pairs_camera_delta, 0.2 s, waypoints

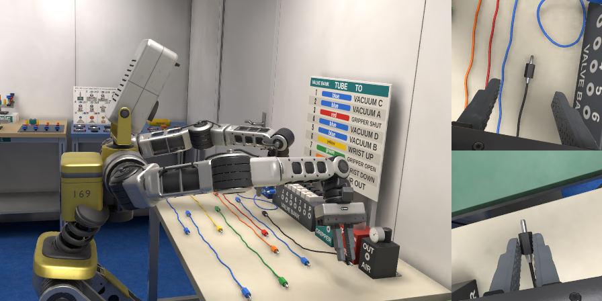R 282 246 1078, 7 96 -28, -96 0 -27, 15. L 145 139 1542, -15 83 53, 97 1 26, 61. Base. Camera 521, 6 -98 -19

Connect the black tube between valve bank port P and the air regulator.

R: position x=+0 y=+0 z=+0 rotation rx=+0.0 ry=-0.3 rz=-0.1 grip=-4 | L: position x=-6 y=+43 z=+36 grip=-38 | base forward=+0 left=+0 turn_left=+0.0
